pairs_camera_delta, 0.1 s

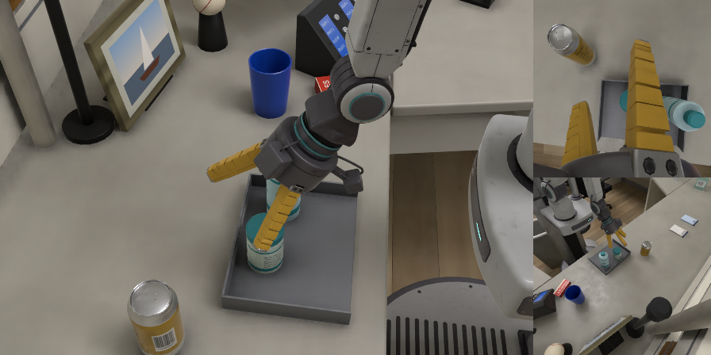R -24 42 838, -54 60 59, -15 -76 63, 101. Camera 1541, 0 -67 -74

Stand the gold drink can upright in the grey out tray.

position x=-22 y=+14 z=-20 rotation rx=+3.1 ry=+0.2 rz=-8.8
